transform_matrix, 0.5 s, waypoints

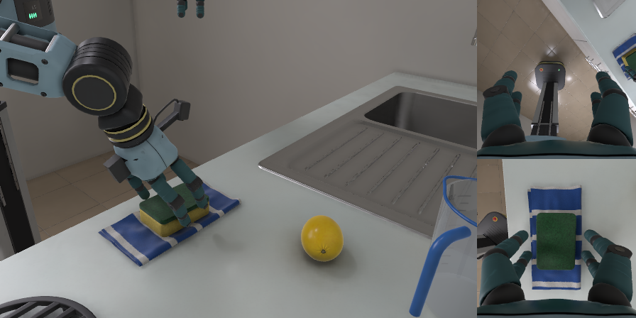R 441 -449 45, 30 28 -91, 68 -73 0, 82, tips 18 -49 131, 19 49 131, -19 49 131, -19 -49 131. L 468 -86 284, 0 0 -100, 0 -100 0, 112, tips 19 66 131, 19 -66 131, -19 -66 131, -19 66 131. Camera 490 -929 359, 10 88 -46, 100 -9 4
right matrix: 0.666 0.684 0.296 0.441 0.626 -0.729 0.277 -0.449 0.405 0.001 -0.914 0.045; gripper: 0.082; thumb: 0.018 -0.049 0.131; index: 0.019 0.049 0.131; middle: -0.019 0.049 0.131; ring: -0.019 -0.049 0.131
left matrix: 1.000 0.002 -0.002 0.468 0.002 -1.000 0.002 -0.086 -0.002 -0.002 -1.000 0.284; gripper: 0.112; thumb: 0.019 0.066 0.131; index: 0.019 -0.066 0.131; middle: -0.019 -0.066 0.131; ring: -0.019 0.066 0.131

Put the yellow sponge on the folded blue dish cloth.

right matrix: 0.667 0.685 0.295 0.423 0.626 -0.729 0.277 -0.432 0.404 0.000 -0.915 0.139; index: 0.019 0.050 0.131; middle: -0.019 0.050 0.131
left matrix: 1.000 0.002 -0.002 0.467 0.002 -1.000 0.001 -0.086 -0.002 -0.001 -1.000 0.284
